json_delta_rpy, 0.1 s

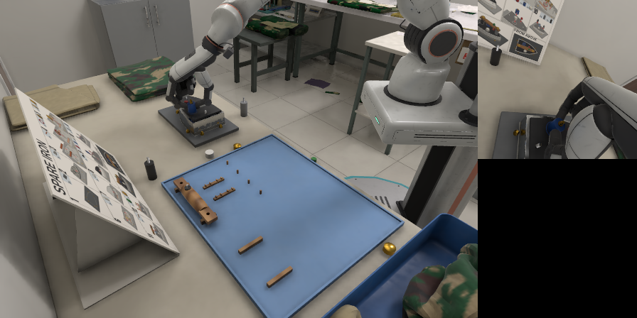R 763 96 76, 0 0 -100, 98 18 0, 9, tips 25 44 154, 25 85 156, 9 64 89, -15 61 79, -31 60 72. Base. Camera 537 955 551, 7 -79 -61, -100 -8 -2

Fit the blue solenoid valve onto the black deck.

{"arm": {"position": {"x": -0.1, "y": 0.0, "z": -1.1}, "grip": 0.00}}
